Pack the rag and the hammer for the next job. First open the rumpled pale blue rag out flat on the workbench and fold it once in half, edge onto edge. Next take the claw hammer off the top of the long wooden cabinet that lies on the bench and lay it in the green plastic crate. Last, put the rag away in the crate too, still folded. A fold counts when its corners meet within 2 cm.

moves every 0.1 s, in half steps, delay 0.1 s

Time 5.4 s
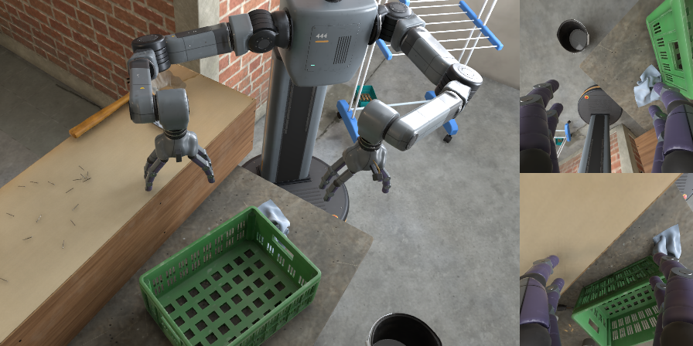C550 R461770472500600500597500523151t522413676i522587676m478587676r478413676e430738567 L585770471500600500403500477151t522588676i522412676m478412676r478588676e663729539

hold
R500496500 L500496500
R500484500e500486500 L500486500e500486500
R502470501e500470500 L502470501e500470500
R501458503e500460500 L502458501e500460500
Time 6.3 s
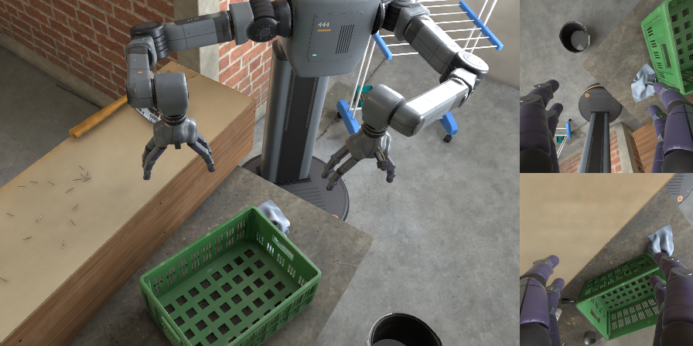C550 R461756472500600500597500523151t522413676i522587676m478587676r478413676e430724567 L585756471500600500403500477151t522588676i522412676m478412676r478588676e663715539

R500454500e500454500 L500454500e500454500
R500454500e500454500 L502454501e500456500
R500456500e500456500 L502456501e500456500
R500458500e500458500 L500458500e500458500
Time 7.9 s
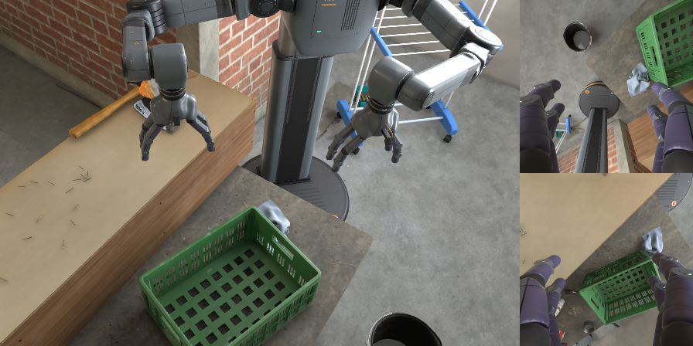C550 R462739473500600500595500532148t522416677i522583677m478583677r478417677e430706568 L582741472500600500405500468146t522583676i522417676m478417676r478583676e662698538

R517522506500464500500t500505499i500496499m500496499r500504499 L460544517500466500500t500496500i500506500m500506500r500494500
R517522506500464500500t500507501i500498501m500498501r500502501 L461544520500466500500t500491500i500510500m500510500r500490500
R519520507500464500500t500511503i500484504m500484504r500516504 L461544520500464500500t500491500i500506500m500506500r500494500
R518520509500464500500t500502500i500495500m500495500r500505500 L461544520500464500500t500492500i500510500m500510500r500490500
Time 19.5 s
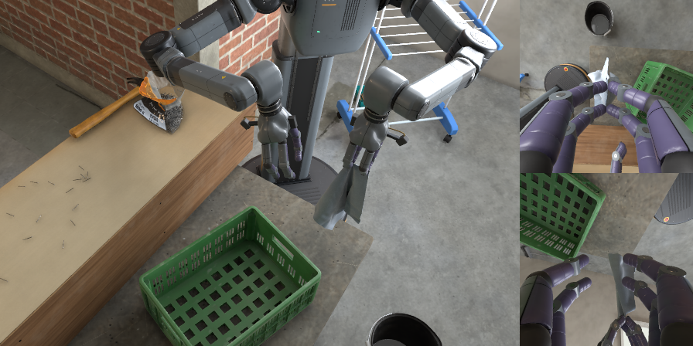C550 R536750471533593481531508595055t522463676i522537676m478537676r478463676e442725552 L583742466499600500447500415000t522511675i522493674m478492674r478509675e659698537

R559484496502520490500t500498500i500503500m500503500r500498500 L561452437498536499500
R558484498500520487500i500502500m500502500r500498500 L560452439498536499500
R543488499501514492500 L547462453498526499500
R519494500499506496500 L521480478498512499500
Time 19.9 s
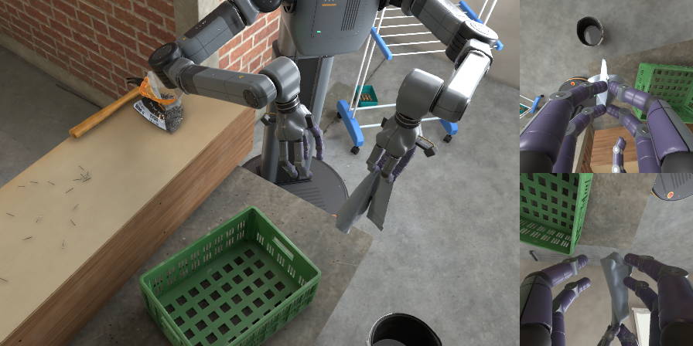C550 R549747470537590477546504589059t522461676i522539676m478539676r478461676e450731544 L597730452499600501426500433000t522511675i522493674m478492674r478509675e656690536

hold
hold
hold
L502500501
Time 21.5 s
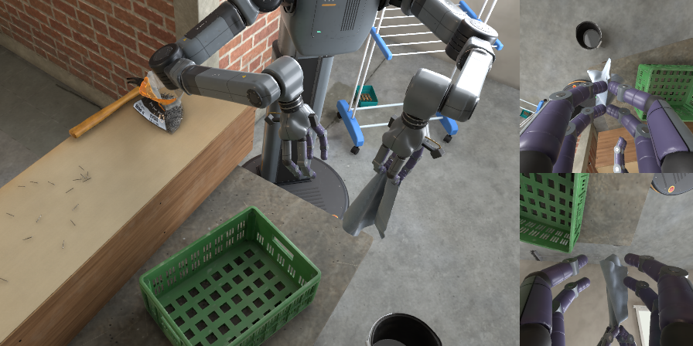C550 R550747470537590476546504589059t522461676i522539676m478539676r478461676e448729544 L598730451499600500425499434000t522511675i522493674m478492675r478508675e656689536

Re478454501
Re483456500
Re484460503
Re483462505
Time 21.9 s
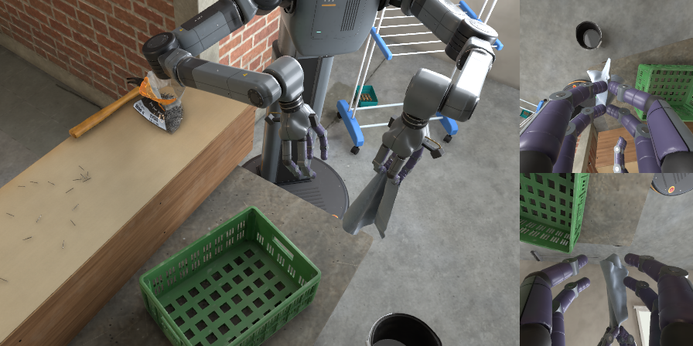C550 R550747469537590476546505589059t522461676i522539676m478539676r478461676e444719544 L598730451499600500425499434000t522511675i522493674m478492675r478508675e656689536

Re486464503
Re489466502 Lt500489495
Re490470503
Re493470502
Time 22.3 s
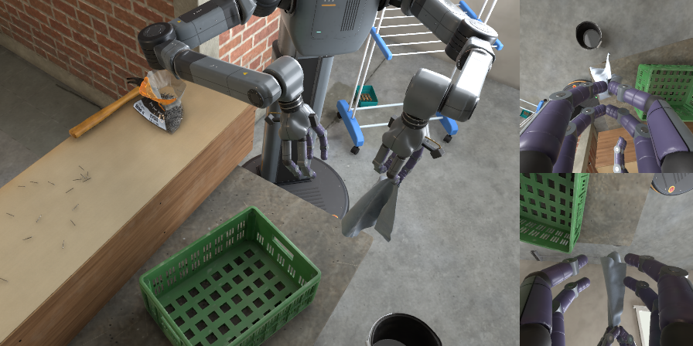C550 R550747469537590476546504589059t522461676i522539676m478539676r478461676e442712545 L598730451499600500425499434000t522511675i522493674m478493674r478507674e656689536

Re493470502
Re492474504
Re495478502
Re495476502
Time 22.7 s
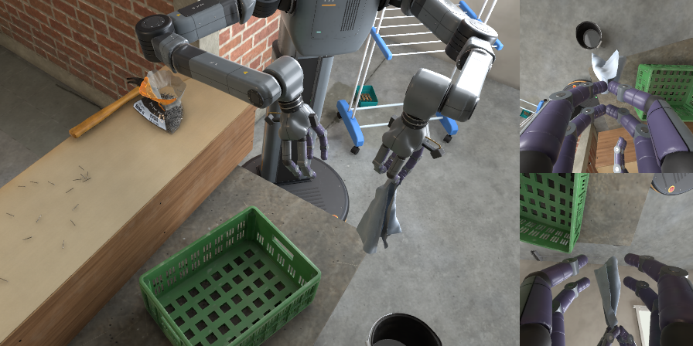C550 R550747470537590476546504589059t522461676i522539676m478539676r478461676e441706545 L598730451499600500425499434000t522511675i522493674m478493674r478507674e656689536

Re495474502
hold
Re497480501
Re497476501
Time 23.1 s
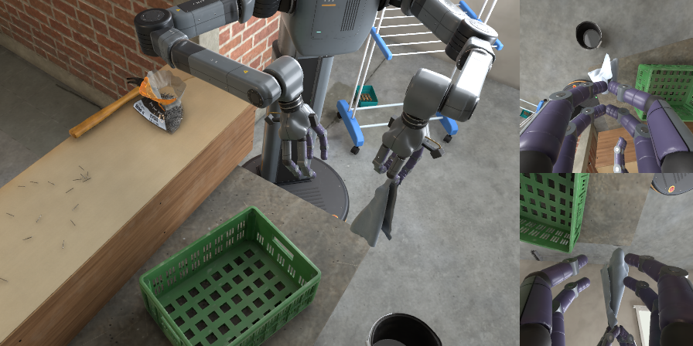C550 R550747470537590476546504589059t522461676i522539676m478539676r478461676e440702545 L598730451499600500425499434000t522511675i522493674m478493674r478507674e656689536

Re497478501
Re497482501
Re498482499
Re498482499
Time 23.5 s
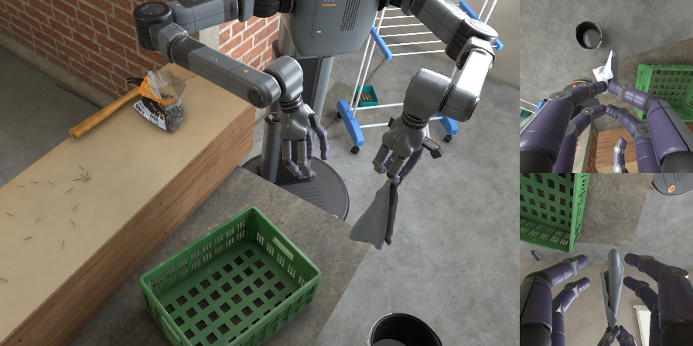C550 R550747470537590476546504589059t522461676i522539676m478539676r478461676e439697546 L598730451499600500425499434000t522511675i522493674m478493674r478507674e656689536

Re499482502 Le500496500
Le500504500
Re499484502 Le498506499
hold
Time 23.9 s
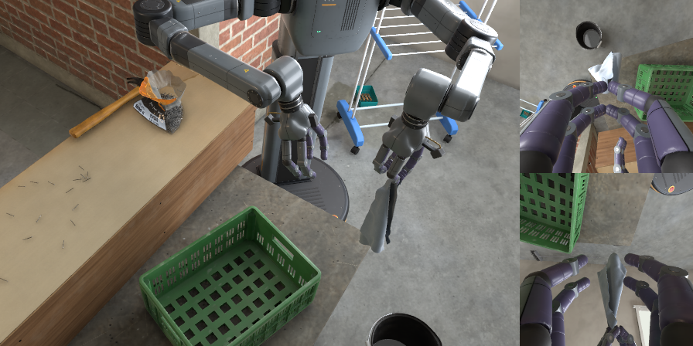C550 R550747470537590476546504589059t522461676i522539676m478539676r478461676e439694546 L598730451499600500425499434000t522511675i522493674m478493674r478507674e656690536

hold
hold
hold
hold
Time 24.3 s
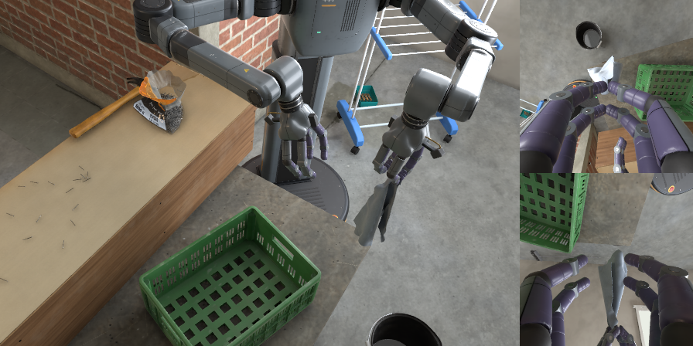C550 R550747469537590476546504589059t522461676i522539676m478539676r478461676e439693546 L598730451499600500425499434000t522511675i522493674m478493674r478507674e656690536

hold
hold
hold
hold
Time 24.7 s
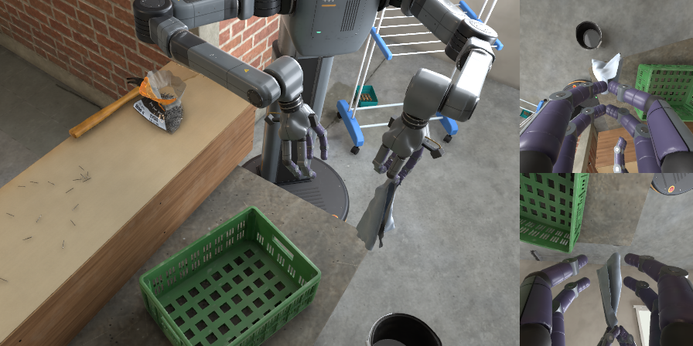C550 R550747469537590476546504589059t522461676i522539676m478539676r478461676e439693546 L598730451499600500425499434000t522511675i522493674m478493674r478507674e656690536

hold
hold
hold
hold
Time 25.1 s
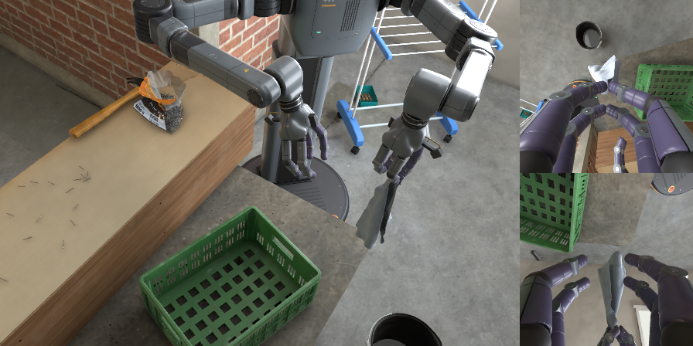C550 R550747469537590476546504589059t522461676i522539676m478539676r478461676e439693546 L598730451499600500425499434000t522511675i522493674m478493674r478507674e656690536

hold
hold
hold
hold
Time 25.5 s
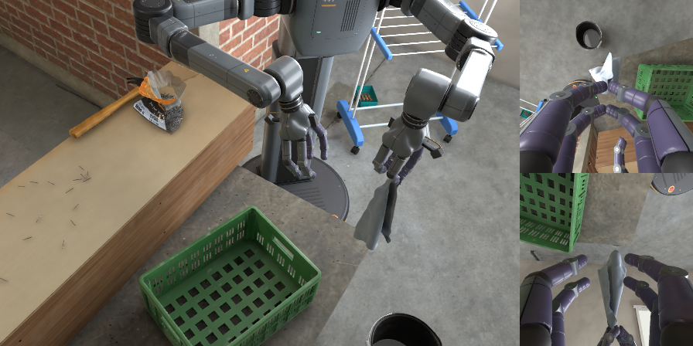C550 R550747469537590476546504589059t522461676i522539676m478539676r478461676e439693546 L598730451499600500425499434000t522511675i522493674m478493674r478507674e656690536

hold
hold
hold
hold
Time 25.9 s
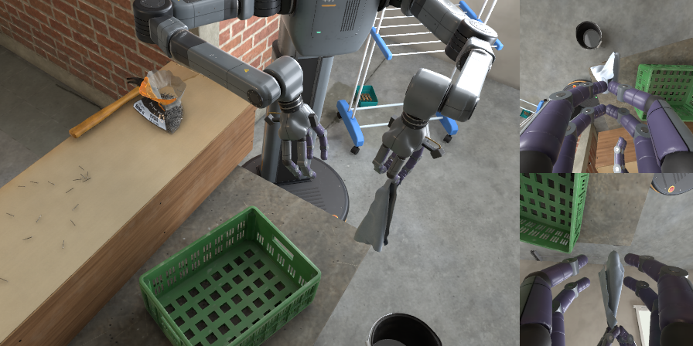C550 R550747469537590476546504589059t522461676i522539676m478539676r478461676e439693546 L598730451499600500425499434000t522511675i522493674m478493674r478507674e656690536

hold
hold
hold
hold
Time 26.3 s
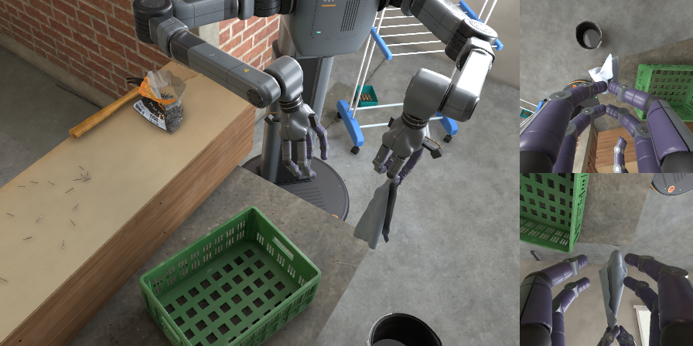C550 R550747469537590476546504589059t522461676i522539676m478539676r478461676e439693546 L598730451499600500425499434000t522511675i522493674m478493674r478507674e656690536

hold
hold
hold
hold
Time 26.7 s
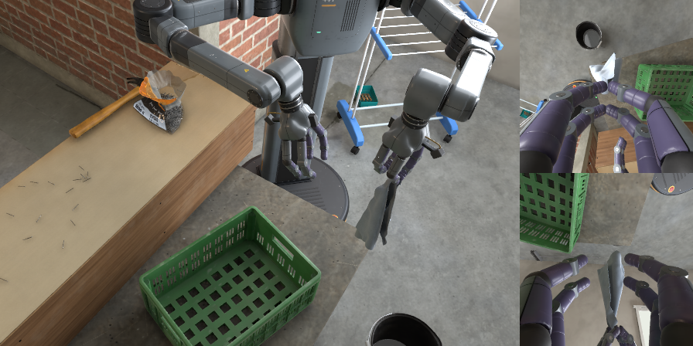C550 R550747469537590476546504589059t522461676i522539676m478539676r478461676e439693546 L598730451499600500425499434000t522511675i522493674m478493674r478507674e656690536

hold
hold
hold
hold
